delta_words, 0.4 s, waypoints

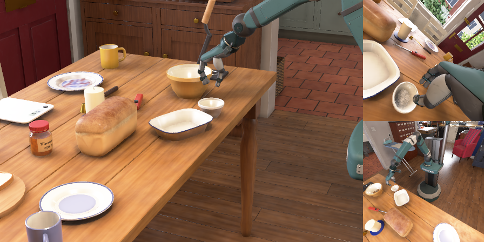R 91 690 1922, 0 100 0, -80 0 59, 33, tips 15 23 124, 21 70 125, 4 71 125. Camera 813, -1 40 92, 100 1 0

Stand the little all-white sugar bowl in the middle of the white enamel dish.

R right 1 down 40 near 2 tipaway 0 open 60t500468500i500532500m500532500
